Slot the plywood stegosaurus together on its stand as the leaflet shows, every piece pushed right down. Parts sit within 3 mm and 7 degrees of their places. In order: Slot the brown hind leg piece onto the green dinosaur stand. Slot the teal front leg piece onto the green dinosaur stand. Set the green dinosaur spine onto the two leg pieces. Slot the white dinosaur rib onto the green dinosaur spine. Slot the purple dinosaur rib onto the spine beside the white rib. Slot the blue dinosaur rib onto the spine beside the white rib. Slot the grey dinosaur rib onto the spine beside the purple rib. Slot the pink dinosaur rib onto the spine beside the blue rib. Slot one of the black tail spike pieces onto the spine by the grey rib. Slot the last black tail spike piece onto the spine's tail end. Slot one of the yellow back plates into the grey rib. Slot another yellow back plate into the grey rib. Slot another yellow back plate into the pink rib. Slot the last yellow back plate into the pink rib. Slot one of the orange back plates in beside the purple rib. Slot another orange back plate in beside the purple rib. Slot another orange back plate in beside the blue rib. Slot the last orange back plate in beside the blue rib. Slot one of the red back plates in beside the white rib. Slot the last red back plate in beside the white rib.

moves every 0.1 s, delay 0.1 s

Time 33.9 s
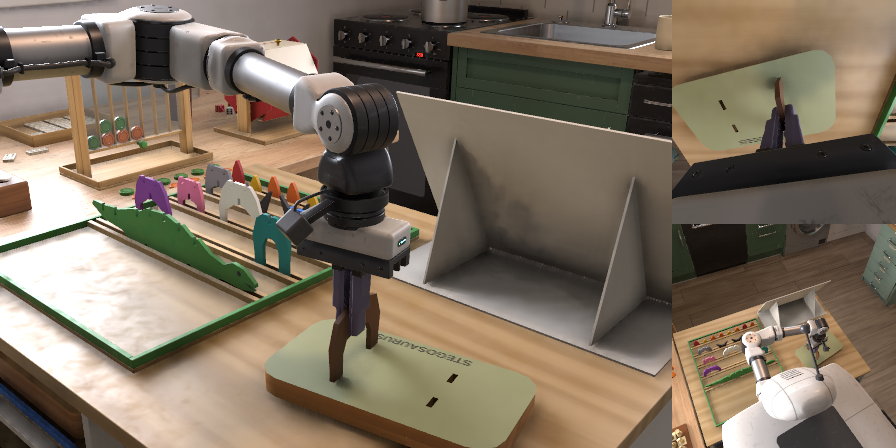C522 R509604432498600499414499552005e447537498

hold
hold
hold
hold
hold
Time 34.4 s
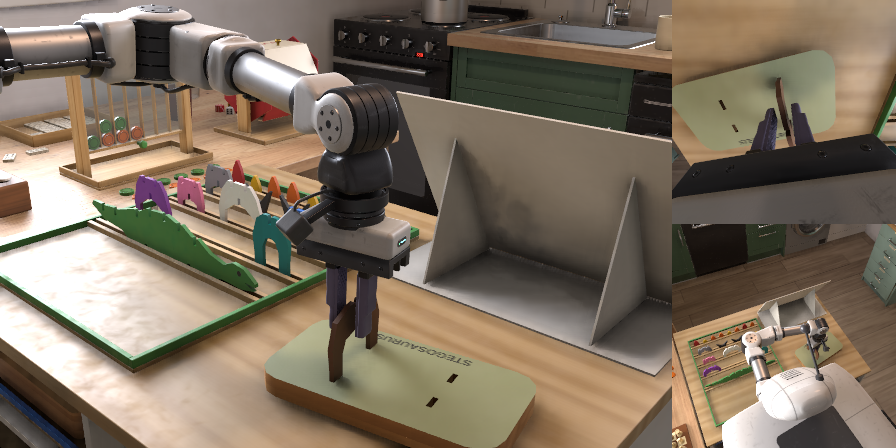C522 R509604432498600499414499552021e447537498

hold
R500493500
R500484501
R499477502500499500500
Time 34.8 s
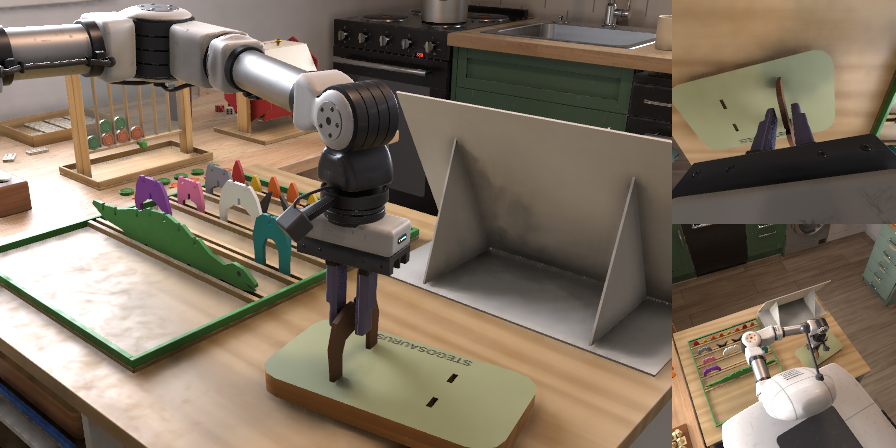C522 R509602432498600499414499552021e447536498

R499476504500498500500
R496479511500494500500
R492484520500489500500
R489490529500484500500
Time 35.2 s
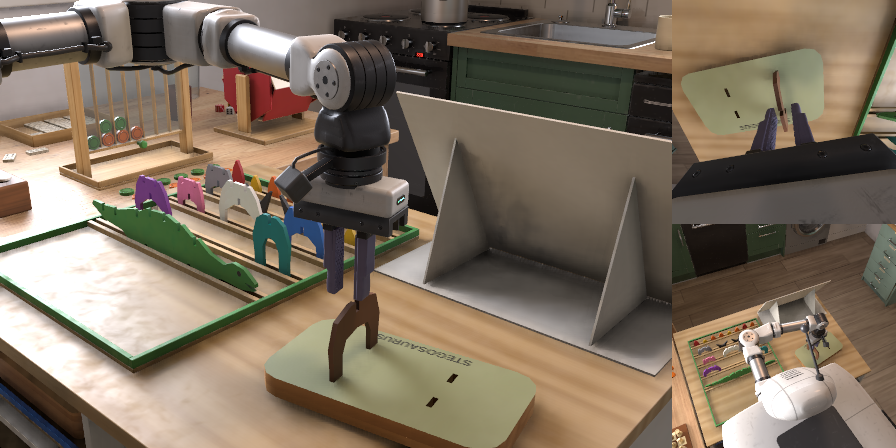C522 R508593435499600499412499547021e446531499

R489493533500482500500
R489495534500481500500
R488496533500481500500
R488497534500480500500
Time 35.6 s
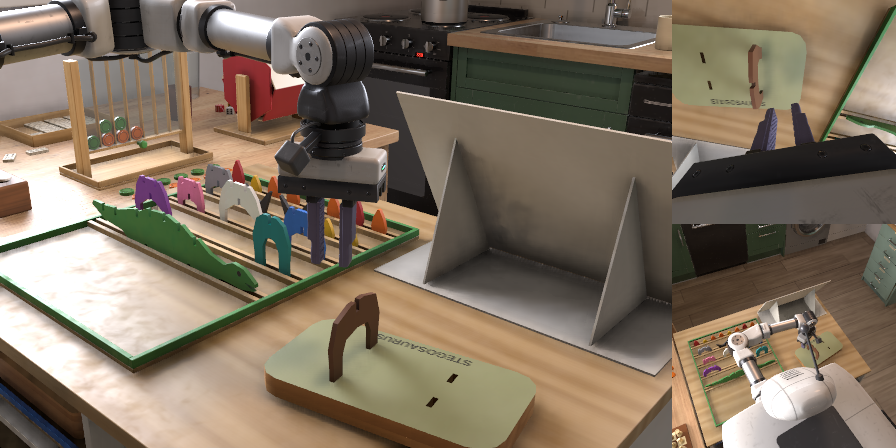C522 R503590449499600499403500523021e436529507

R487498535501481501500
R487498535501481501500
R487498534500481500500
R488499534500481500500
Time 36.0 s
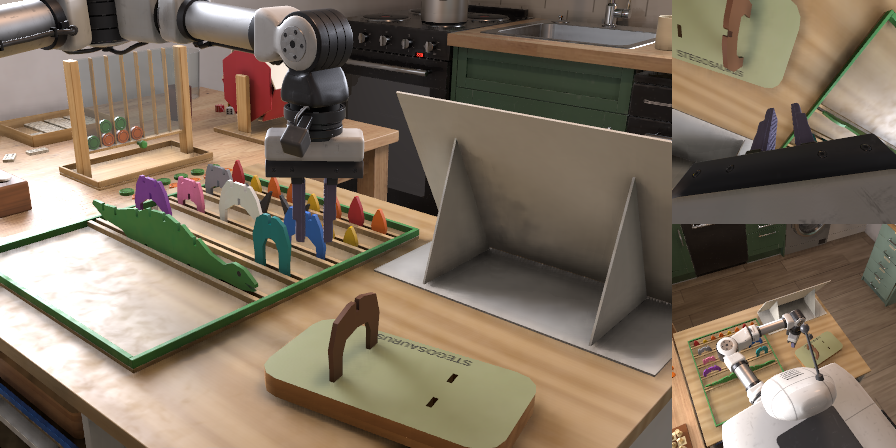C522 R497589463499600499400499495021e425528514

R487500534500481500500
R487501535501481500500e474502511
R486501535501481500500
R487501534500481500500
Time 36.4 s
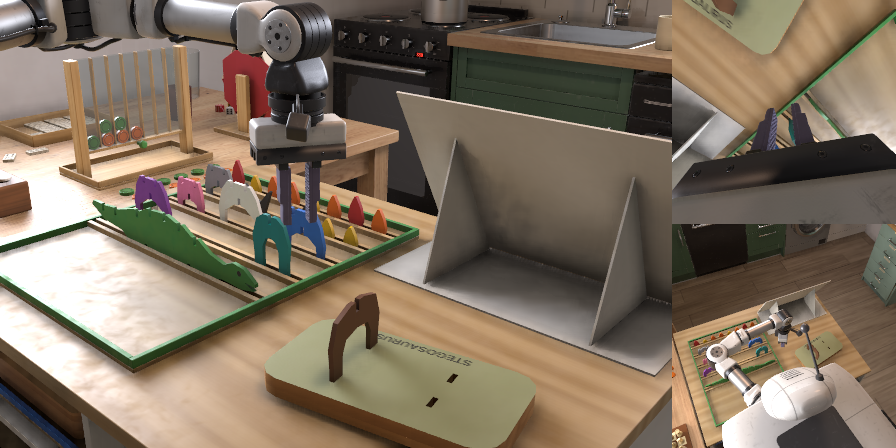C522 R492589477500600499405500468021e414527519

R488501534500481500500
R487502534500480500500
R486503535501481501500
R487505532501482501500
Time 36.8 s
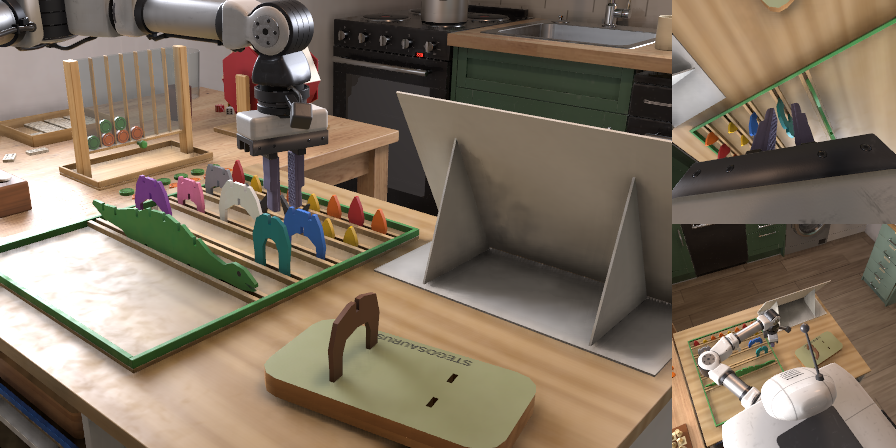C522 R486590491500600499418500443021e403528523

R490506528501485500500
R493507520500488500500
R495507514500492500500
R497507508500495500500
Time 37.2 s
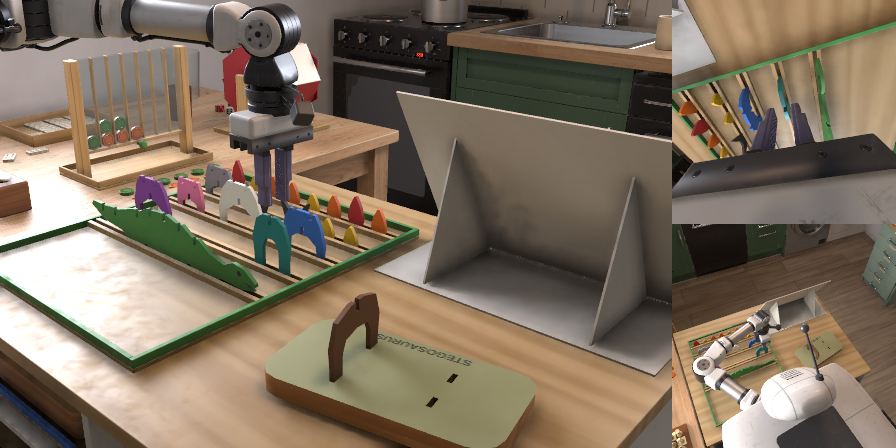C522 R482592501500600499431499428021e396528524

R499505504
hold
R500501499
hold
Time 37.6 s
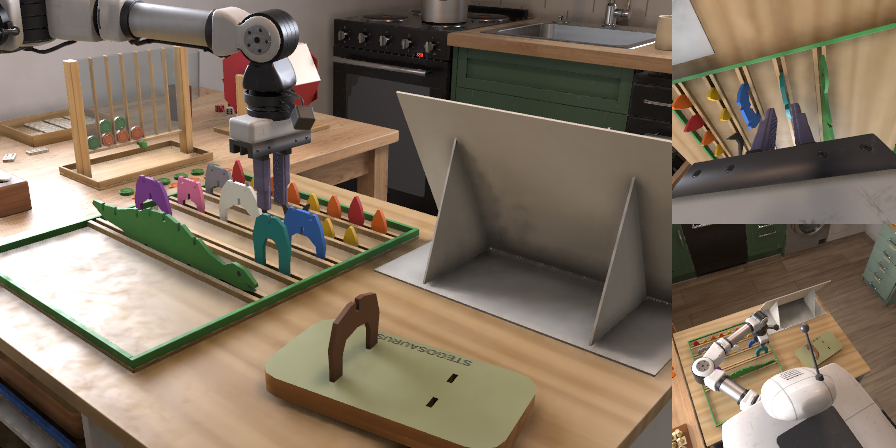C522 R482594503500600500433499426021e395529524

hold
hold
R499506499500501500500
R497513498
R498519499
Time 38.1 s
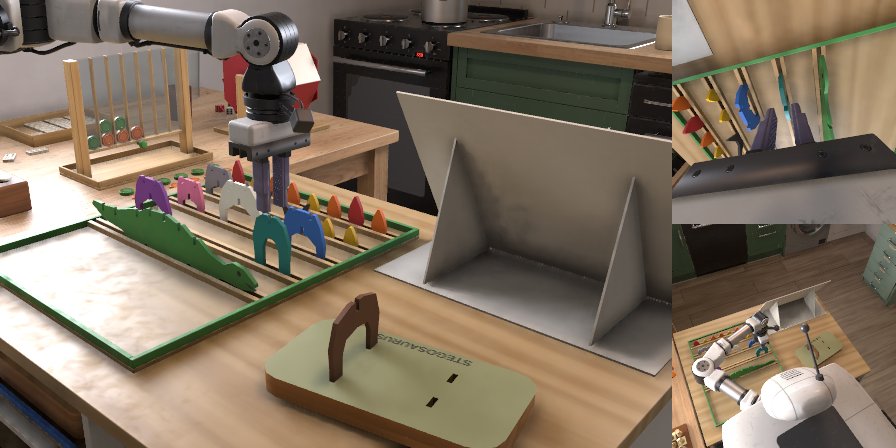C522 R481595502500600500432499426021e395530525

R499521500
R500519500
R500515499500500500496
R500509500
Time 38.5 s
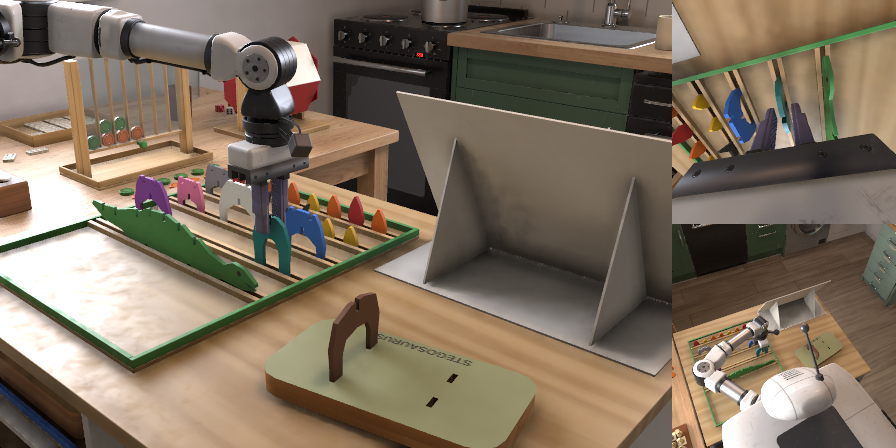C522 R481603502500600500432499427021e394533525

R500504500
R500501500500500500506
hold
R500500500500500500483
hold
